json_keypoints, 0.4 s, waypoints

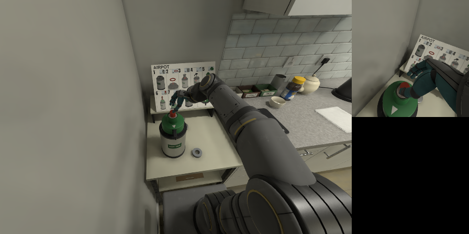R 439 105 1122, -2 50 -87, 100 8 2, 36, tips 13 15 105, 18 64 105, 3 65 105. Base. Camera 20 148 1480, 70 -9 -71, -13 -99 0
{"arm": {"points": [441.3, 45.5, 1225.8, 410.5, 102.8, 1121.1, 466.8, 107.5, 1122.3], "thumb": [12.9, 15.1, 104.6], "index": [17.6, 63.5, 105.3], "middle": [3.3, 64.8, 105.1]}, "base": [0.0, 0.0, 0.000]}

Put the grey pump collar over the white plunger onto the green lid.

{"arm": {"points": [416.8, -15.4, 1241.3, 360.3, 16.9, 1130.1, 450.6, 43.2, 1131.6], "thumb": [12.9, -3.9, 104.7], "index": [17.6, 82.6, 105.4], "middle": [3.3, 82.9, 105.2]}, "base": [0.2, 0.5, 0.000]}
